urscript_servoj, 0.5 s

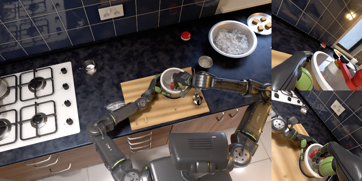R joints 96 51 -80 120 74 -75 48, 458 -130 175, 0 0 -100, 91 41 0, 4, tips 15 37 124, 24 55 125, 7 57 125, -10 40 66, -22 39 59. L joints 73 26 -101 89 145 16 14, 551 -103 67, -1 -97 -26, -100 1 0, 96, tips 15 27 115, 21 -115 119, 4 -113 121, -12 -113 118, -28 -105 102. Torso joints 389. Base. Camera -39 186 1263, 44 -7 -89, -25 -97 -4
servoj([1.6706, 0.8815, -1.3885, 2.1024, 1.2835, -1.3155, 0.8355]) # right
rq_move(245) # right
set_thumb([0.015, 0.037, 0.124]) # right
set_index([0.024, 0.055, 0.125]) # right
set_middle([0.007, 0.057, 0.125]) # right
set_ring([-0.010, 0.040, 0.066]) # right
set_little([-0.022, 0.039, 0.059]) # right
servoj([1.2772, 0.4463, -1.7556, 1.5552, 2.5336, 0.2708, 0.2402]) # left
rq_move(0) # left
set_thumb([0.015, 0.027, 0.115]) # left
set_index([0.021, -0.115, 0.119]) # left
set_middle([0.004, -0.113, 0.121]) # left
set_ring([-0.012, -0.113, 0.118]) # left
set_little([-0.028, -0.105, 0.102]) # left
set_torso([0.389])
set_base([0.000, 0.000, 0.0000])

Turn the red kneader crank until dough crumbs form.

servoj([1.6609, 0.6029, -1.4237, 1.6696, 1.2662, -1.2471, 0.6842]) # right
rq_move(243) # right
set_thumb([0.015, 0.037, 0.125]) # right
set_index([0.024, 0.056, 0.126]) # right
set_middle([0.006, 0.057, 0.125]) # right
set_little([-0.021, 0.039, 0.059]) # right
servoj([1.2803, 0.4427, -1.7594, 1.5580, 2.5364, 0.2754, 0.2380]) # left
set_thumb([0.014, 0.026, 0.115]) # left
set_index([0.021, -0.108, 0.122]) # left
set_middle([0.004, -0.112, 0.121]) # left
